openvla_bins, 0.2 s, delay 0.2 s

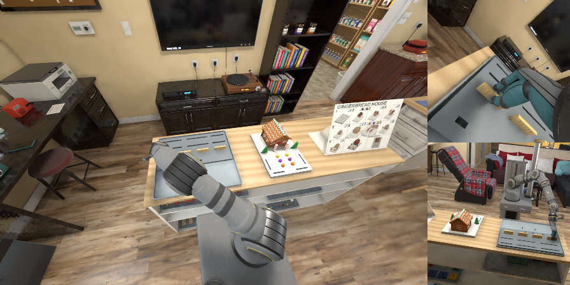R -271 69 828, -1 62 78, -18 -77 61, 4, tips 13 29 105, 21 46 107, 5 46 106. Base. Camera 1554, 0 -65 -76

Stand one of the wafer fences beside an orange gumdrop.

128 121 121 128 128 128 0 129 134 125 127 125 127 127 125 127 128 128 128
